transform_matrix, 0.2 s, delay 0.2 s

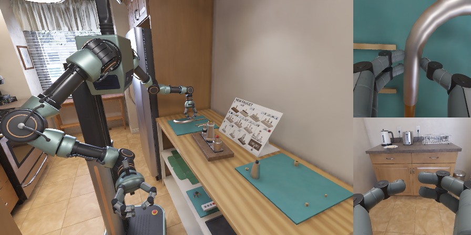R 212 -581 1100, 36 -93 -7, -93 -36 0, 16, tips 0 -17 130, 12 16 130, -12 16 130. L 514 440 949, 4 -24 -97, -98 -21 1, 20, tips 0 19 145, 12 -18 146, -12 -18 146. Base. Camera 305 -923 1498, 6 93 -37, 100 -8 -5
right matrix: 0.029 -0.933 0.359 0.212 -0.063 -0.360 -0.931 -0.581 0.998 0.004 -0.069 1.100; gripper: 0.016; thumb: 0.000 -0.017 0.130; index: 0.012 0.016 0.130; middle: -0.012 0.016 0.130
left matrix: 0.206 -0.978 0.037 0.514 -0.949 -0.209 -0.235 0.440 0.238 0.014 -0.971 0.949; gripper: 0.020; thumb: 0.000 0.019 0.145; index: 0.012 -0.018 0.146; middle: -0.012 -0.018 0.146
base: 0.000 0.000 0.000

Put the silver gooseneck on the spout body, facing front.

right matrix: 0.027 -0.933 0.359 0.212 -0.064 -0.360 -0.931 -0.582 0.998 0.002 -0.070 1.100; thumb: 0.000 -0.018 0.130
left matrix: 0.175 -0.982 0.068 0.524 -0.846 -0.186 -0.499 0.395 0.503 0.030 -0.864 0.999; gripper: 0.005; thumb: 0.000 -0.008 0.132; index: 0.012 0.002 0.138; middle: -0.012 0.002 0.138
